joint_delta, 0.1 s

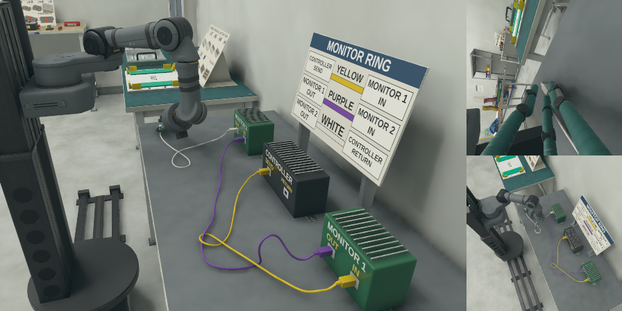R joints -15 58 72 103 7 77 11, 379 58 23, -26 84 -47, 89 3 -45, 28. Torso joints 780. Base. Camera 268 -1282 560, 25 86 -45, 96 -28 0

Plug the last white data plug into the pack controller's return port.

R500503501501503497500490 B500500500
